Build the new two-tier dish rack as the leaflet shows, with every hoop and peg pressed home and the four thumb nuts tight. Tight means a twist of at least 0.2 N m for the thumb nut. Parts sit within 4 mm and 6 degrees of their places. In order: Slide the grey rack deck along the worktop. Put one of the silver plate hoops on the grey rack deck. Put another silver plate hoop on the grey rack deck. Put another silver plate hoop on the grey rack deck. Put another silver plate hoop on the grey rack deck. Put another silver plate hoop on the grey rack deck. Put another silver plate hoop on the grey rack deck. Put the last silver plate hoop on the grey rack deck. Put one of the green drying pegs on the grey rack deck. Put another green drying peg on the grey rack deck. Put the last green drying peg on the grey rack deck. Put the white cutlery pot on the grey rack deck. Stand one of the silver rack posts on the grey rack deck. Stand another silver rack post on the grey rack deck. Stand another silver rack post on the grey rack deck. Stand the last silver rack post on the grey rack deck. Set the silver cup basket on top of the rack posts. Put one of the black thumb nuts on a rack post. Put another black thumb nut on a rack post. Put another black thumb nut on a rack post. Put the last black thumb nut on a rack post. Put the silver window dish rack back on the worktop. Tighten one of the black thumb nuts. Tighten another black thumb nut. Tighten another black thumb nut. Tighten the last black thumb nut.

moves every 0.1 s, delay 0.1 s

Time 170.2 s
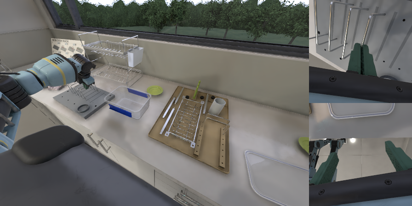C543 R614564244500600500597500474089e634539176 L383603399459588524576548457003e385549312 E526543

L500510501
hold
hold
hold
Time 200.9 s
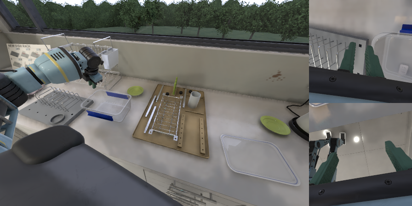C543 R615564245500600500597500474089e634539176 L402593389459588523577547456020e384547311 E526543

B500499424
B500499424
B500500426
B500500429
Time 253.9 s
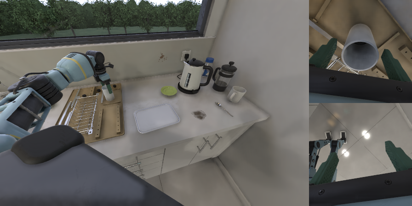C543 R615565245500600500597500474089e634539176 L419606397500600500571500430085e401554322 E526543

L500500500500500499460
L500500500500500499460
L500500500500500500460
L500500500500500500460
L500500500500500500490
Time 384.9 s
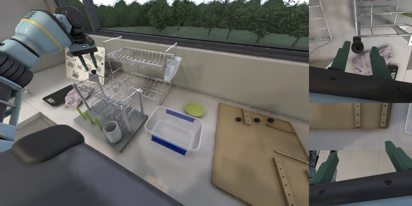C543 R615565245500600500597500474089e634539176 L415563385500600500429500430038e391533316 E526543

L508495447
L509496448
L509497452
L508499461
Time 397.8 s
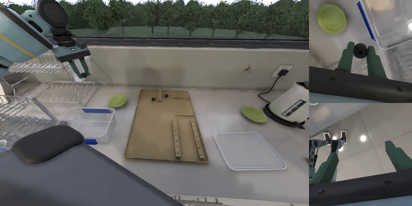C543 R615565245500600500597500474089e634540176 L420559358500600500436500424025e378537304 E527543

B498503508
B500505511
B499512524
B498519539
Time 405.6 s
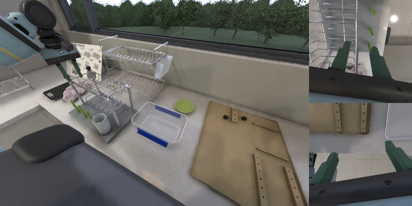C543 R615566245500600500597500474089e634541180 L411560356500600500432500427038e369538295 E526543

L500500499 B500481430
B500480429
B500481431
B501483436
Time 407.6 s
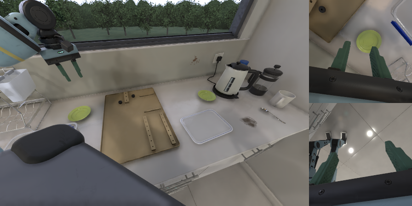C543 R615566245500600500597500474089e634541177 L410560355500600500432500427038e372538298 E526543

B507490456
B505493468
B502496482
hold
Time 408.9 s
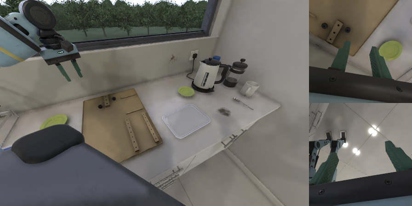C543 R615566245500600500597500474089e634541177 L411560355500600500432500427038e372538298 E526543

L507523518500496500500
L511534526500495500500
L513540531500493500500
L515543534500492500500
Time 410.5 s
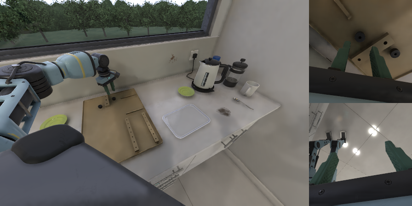C543 R615566245500600500597500474089e634541177 L426609394500600500455500411038e399544322 E526543

L501523500
L500528500
L500526500500500499500
L501522500e505506503
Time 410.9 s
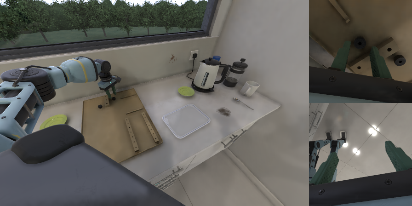C543 R615566245500600500597500474089e634541177 L426618394500600500455500410038e400548322 E526543

L500517500500500500500
L500510500
hold
hold
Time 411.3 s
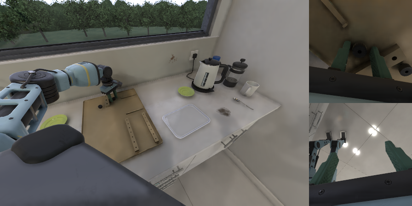C543 R615566245500600500597500474089e634541177 L426625394500600500455500411038e402550323 E526543

L499499500500500500462
hold
hold
hold
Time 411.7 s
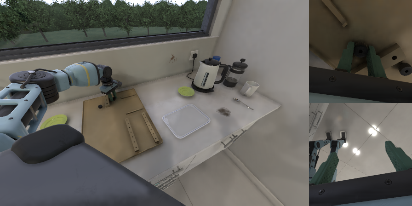C543 R615566245500600500597500474089e634541177 L426625394500600500455500411025e402550323 E526543

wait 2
Re501506503 L500490500e495500499
L500481499
L501475491
L503472484
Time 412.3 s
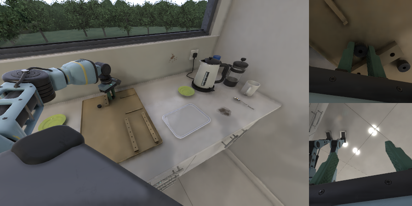C543 R614564244500600499597500474089e634540177 L425619392500600500455500410024e399548322 E526543

L502482478
L502491478
L501497486
hold
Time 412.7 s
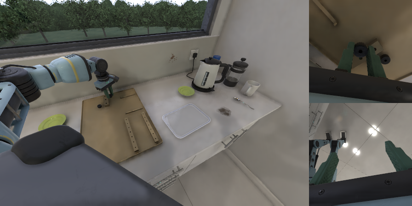C543 R614564245500600500597500474089e634540177 L426611384500600500455500411024e391545317 E526543

hold
hold
B500500501
B497503510
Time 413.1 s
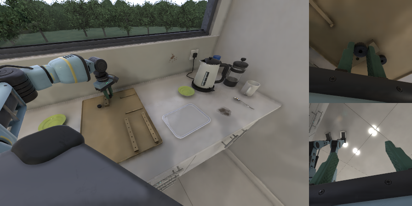C543 R614564245500600500597500474089e634540177 L427610383500600500455500411024e390545316 E526543

B492508526
B487514543
B483518555
B481519561
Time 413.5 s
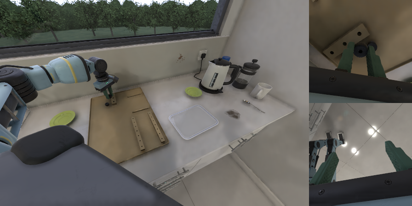C543 R614564245499600500597501474089e633540177 L426610383500600500455500410024e389544316 E526543

B481519561
B483517555
B487513543
B492508528
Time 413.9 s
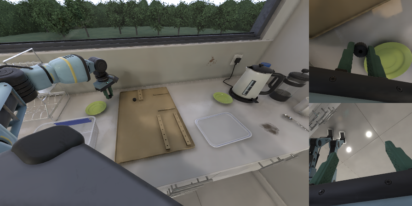C543 R615564245500600500597500474089e634540177 L427610383501600500455500411024e390545316 E526543

hold
hold
hold
hold
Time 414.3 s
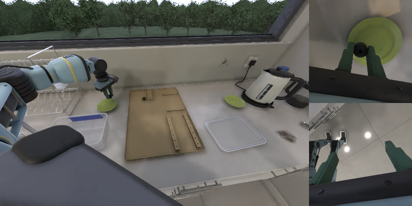C543 R614564244500600500597500474089e634540177 L427610383500600500455500411024e390545316 E526543

hold
hold
hold
hold
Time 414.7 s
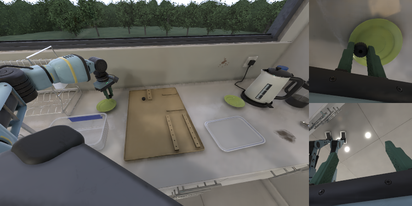C543 R615564245500600500597500474089e634540177 L427610383500600500455500411024e390545316 E526543

L501486500
L501470500
L501458500
L501453500
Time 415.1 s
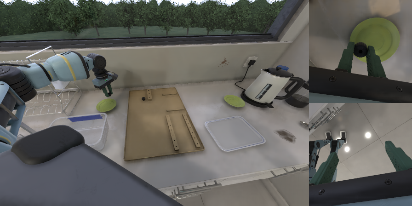C543 R614564245500600500597500474089e634540177 L427604383500600500455500410024e390543316 E526543

L501451500
L501451500e504483501
L501449500e506481502
L501448499e509481503
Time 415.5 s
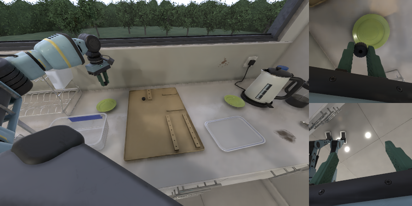C543 R614564245500600500597500474089e634540177 L427582383500600500455500411024e391537316 E526543

L500450499e509482502
L499453500
L499461500
L500470500
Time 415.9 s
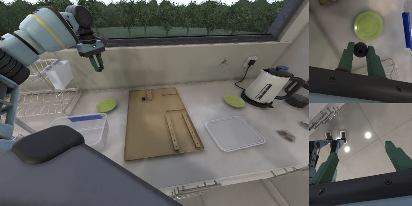C543 R614564245500600500597500474089e634540177 L427560383500600500455500410024e395529317 E526543

L500485500
L501495500
L500500500
hold
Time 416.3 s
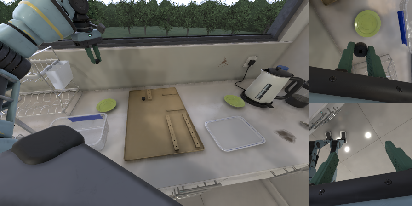C543 R614564245500600500597500474089e634540177 L427552383500600500455500411024e397525318 E526543

hold
hold
hold
L501501500
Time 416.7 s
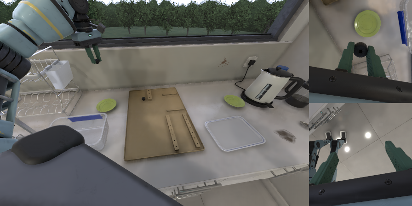C543 R614564245500600500597500474089e634540177 L427552383500600500455500411024e397525318 E526543

hold
hold
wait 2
L500500500500499500500
L501501499500497500500
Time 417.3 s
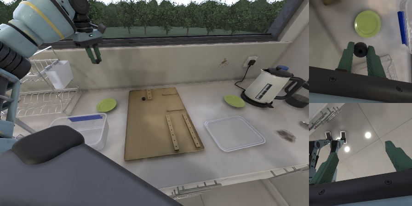C543 R614564245500600500597500474089e634540177 L427552383500600500455500411024e397525318 E526543

L503502498500495500500
L504503497500493500500
L505504496500491500500
L506505495500489500500
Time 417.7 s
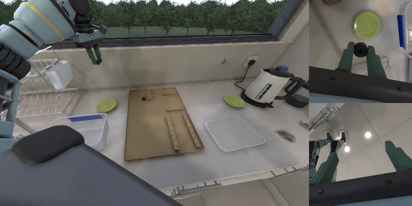C543 R614564245500600500597500474089e634540177 L429553382500600500462500407024e397526318 E526543

L507505494499487500500
L508506493499485500500
L509507491500483500500
L509507490500482500500
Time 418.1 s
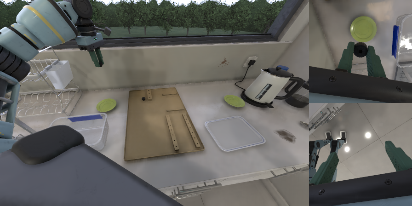C543 R614564245500600500597500474089e634540177 L432555379500600499481499402024e395527317 E526543

L509507490500481500500
L510507489500480500500
L510508487499479500500
L510508486499478500500
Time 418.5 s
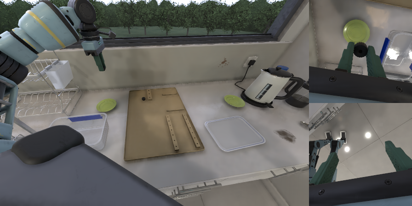C543 R614564245500600500597500474089e634540177 L436559375500600500511500401024e393529316 E526543

L509508486500478500500
L509507486500479500500e494509498
L508507486500479499500
L508507486500479500500
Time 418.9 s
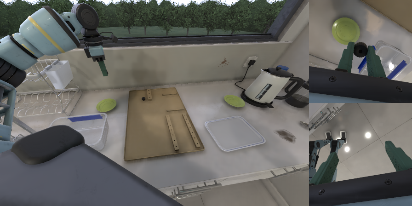C543 R614564245500600500597500474089e634540177 L440562369500600500543500410024e391532315 E526543

L507506485500479500500
L507506486500480500500
L506505487499482500500
L505505487499484500500
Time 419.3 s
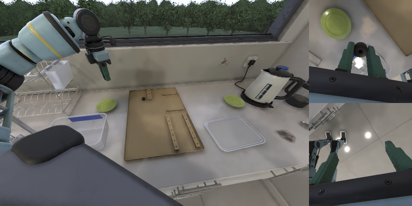C543 R614564245500600500597500474089e634540177 L443565362500600500569500428024e388534314 E526543

L504505488500485500500
L503504490500487500500e497505497
L503503491500489500500e499506498
L503503493500491500500
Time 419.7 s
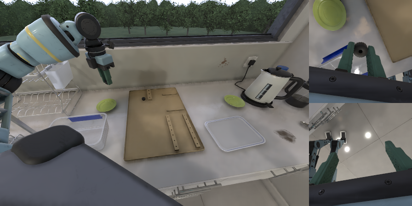C543 R614564244500600500597500474089e634540177 L445567357500600500584500445024e387535313 E526543

L502501495500493500500
L501502496500496500500
L500501498500498500500
L500500500
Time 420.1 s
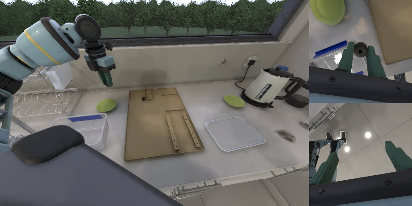C543 R614564245500600500597500474089e634540177 L446568354500600500589500455024e386537312 E526543

hold
hold
hold
hold
hold
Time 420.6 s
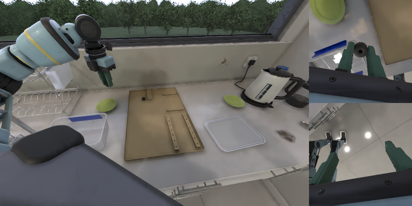C543 R614564245500600500597500474089e634540177 L446568355500600500590500455024e386537312 E526543

L495499499501504496500
L488498498503509492500
L481496497505513488500
L476494496507516487500
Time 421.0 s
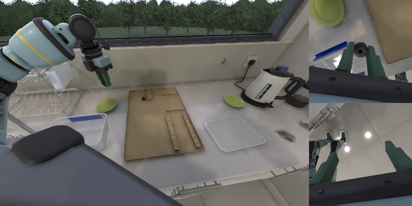C543 R614564245500600500597500474089e634540177 L444567354506600502586496450024e382538309 E526543

L474494496508516488500
L474495496508515490500
L471494495509515493500
L467493493510515496500
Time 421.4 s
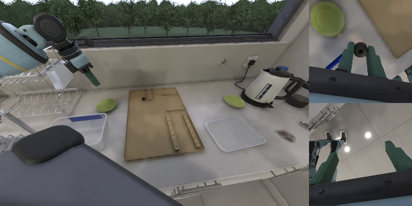C543 R614564245500600500597500474089e634540177 L433565352525596509570489430024e370542295 E526543

L463493490511516498500
L461493488511517500500
L459494487510517503500
L459496486509516506500e490511473
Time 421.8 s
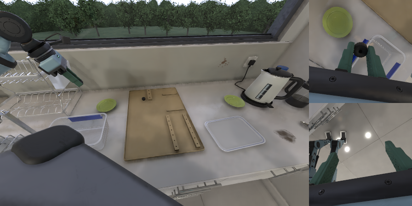C543 R614564245500600500597500474089e634540177 L417562348532593518550499414024e362545280 E526543

L460497484508516507500
L462496482506516508500
L463496480504516510500
L463496478503516511500e495495475
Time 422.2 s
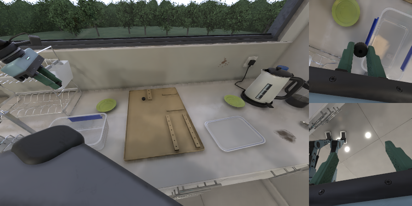C543 R614564245500600500597500474089e634540177 L399560341528593522527514405024e358549268 E526543

L461495475501517511500e495484471
L461494473499518511500e496481470
L465495473497517511500e498479474
L468496474495517511500e500476476
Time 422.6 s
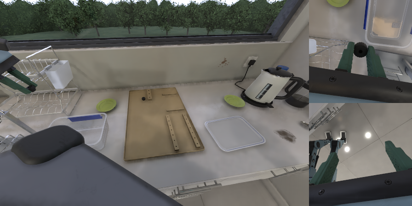C543 R614564245500600500597500474089e634540177 L382558330518597518498519402024e356544256 E526543

L469496471493518510500e502472474
L469496469492518510500e505468472
L474496474493515508500e506472477
L483497482495510506500e505479485
